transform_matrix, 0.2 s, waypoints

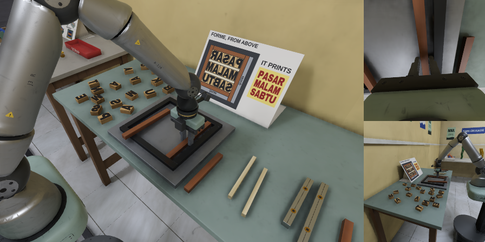R 511 -123 42, 0 0 -100, 0 -100 0, 24. Base. Camera 113 -466 587, 55 51 -66, 67 -74 -1
matrix: 1.000 0.002 -0.002 0.511 0.002 -1.000 0.001 -0.123 -0.002 -0.001 -1.000 0.042; gripper: 0.024
base: 0.000 0.000 0.000

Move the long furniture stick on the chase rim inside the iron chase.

matrix: 1.000 0.002 -0.004 0.510 0.002 -1.000 -0.001 -0.120 -0.004 0.001 -1.000 0.070
